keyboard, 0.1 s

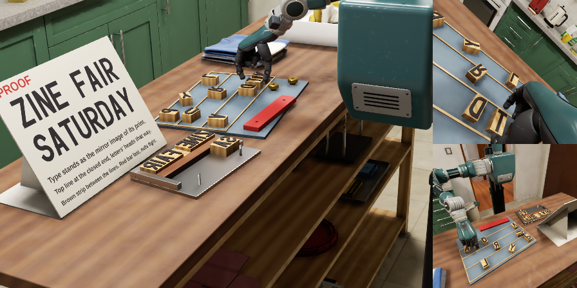R 69 622 1788, 0 100 0, -93 0 37, 30, tips 15 15 125, 15 78 125, 6 43 74, -10 41 66, -21 39 59. Base. Camera 664, -2 41 91, 100 5 0

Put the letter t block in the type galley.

> f2
